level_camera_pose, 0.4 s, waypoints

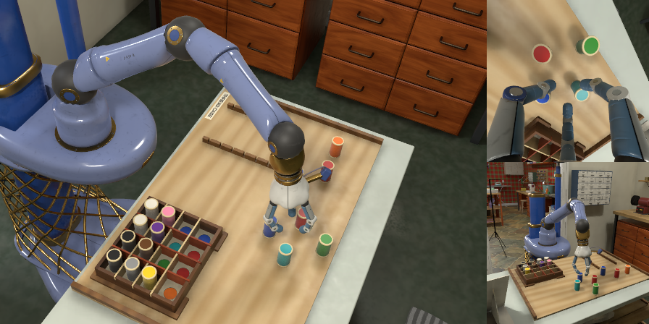R 174 1066 757, 16 98 -10, -12 -8 -99, 44, tips 0 -30 146, 26 15 147, -26 15 146. Base. Camera 1172, 4 75 66, 100 -6 0
R543767439516598490488492401044t500500500i500500500m500500500 B500500500

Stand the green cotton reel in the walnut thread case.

R564770436521597489488491401043
